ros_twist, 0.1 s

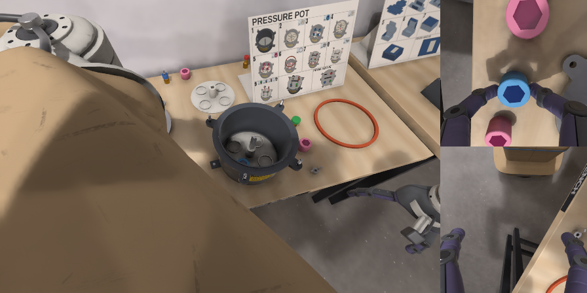R 398 -93 128, 0 0 -100, 0 100 0, 126, tips 0 -74 146, 0 74 147. L -138 658 27, 0 0 -100, 99 -14 0, 36, tips 0 27 145, 0 -25 146. Base. Head 55 60. Camera 55 58 586, 29 41 -87, 82 -57 0

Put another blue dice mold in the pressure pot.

right_twist: {linear: {x: 0.000, y: 0.000, z: 0.000}, angular: {x: 0.00, y: 0.00, z: 0.00}}
right_gripper: {position: 0.126}
right_thumb: {thumb_x: 0.000, thumb_y: 0.000, thumb_z: 0.000}
right_index: {index_x: 0.000, index_y: 0.000, index_z: 0.000}
left_twist: {linear: {x: 0.001, y: 0.004, z: 0.051}, angular: {x: 0.00, y: 0.00, z: 0.00}}
left_gripper: {position: 0.021}
left_thumb: {thumb_x: 0.000, thumb_y: 0.000, thumb_z: 0.000}
left_index: {index_x: 0.000, index_y: 0.000, index_z: 0.000}
cmd_vel: {linear: {x: 0.000, y: 0.000}, angular: {z: 0.00}}
head: {pan: 0.00, tilt: 0.00}
